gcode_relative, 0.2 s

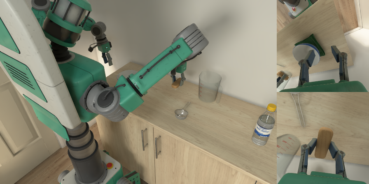R 561 -244 102, 1 0 -100, 2 100 0, 36. L 438 191 159, 1 -14 -99, 26 96 -14, 50. Base. Camera -370 -771 837, 60 54 -60, 63 -78 -7

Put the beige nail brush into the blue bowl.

T1 G91 G1 X-0.7 Y-0.1 Z5.0 A0.0 B0.0 C0.0 S20.0
